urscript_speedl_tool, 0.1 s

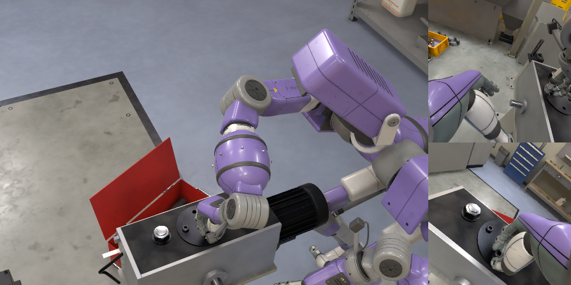R 35 1048 737, 0 100 0, -53 0 85, 11, tips 15 34 124, 24 61 125, 6 59 126, -10 40 66. L 222 1014 627, -38 66 64, 68 -27 68, 96, tips 15 12 123, 21 -106 124, 4 -106 125, -13 -107 122. Camera 1690, 3 71 70, 100 -4 0

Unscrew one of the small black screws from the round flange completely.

speedl(in_tool([0.000, -0.001, 0.000, -0.01, 0.00, -1.97]), a=5) # right
rq_move(239) # right
set_thumb([0.001, 0.016, -0.019]) # right
set_index([-0.012, 0.017, 0.001]) # right
set_middle([0.000, -0.033, -0.008]) # right
set_ring([0.000, 0.000, 0.000]) # right
speedl(in_tool([0.000, 0.000, -0.001, 0.00, 0.00, 0.00]), a=5) # left
rq_move(0) # left
set_thumb([0.000, 0.000, 0.000]) # left
set_index([0.000, 0.000, 0.000]) # left
set_middle([0.000, 0.000, 0.000]) # left
set_ring([0.000, 0.000, 0.000]) # left
